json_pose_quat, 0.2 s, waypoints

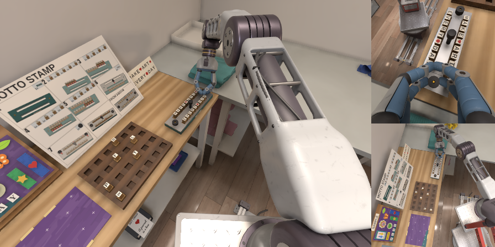R 894 136 30, -57 9 -82, 17 99 0, 0, tips 18 -3 145, 18 7 146, -18 18 146, -18 -16 146. Base. Head 2 52. Camera 278 193 578, 61 2 -79, 4 -100 0
{"arm": {"position": [0.894, 0.136, 0.030], "rotation": [0.301, -0.079, -0.950, -0.025], "gripper": 0.000, "thumb": [0.018, -0.003, 0.145], "index": [0.018, 0.007, 0.146], "middle": [-0.018, 0.018, 0.146], "ring": [-0.018, -0.016, 0.146]}, "base": [0.000, 0.000, 0.000], "head": [0.040, 0.910]}

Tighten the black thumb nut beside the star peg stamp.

{"arm": {"position": [0.895, 0.139, 0.028], "rotation": [0.297, -0.175, -0.937, -0.054], "thumb": [0.018, 0.018, 0.132], "index": [0.018, -0.025, 0.125], "middle": [-0.018, -0.015, 0.128], "ring": [-0.018, 0.017, 0.128]}, "head": [0.042, 0.910]}
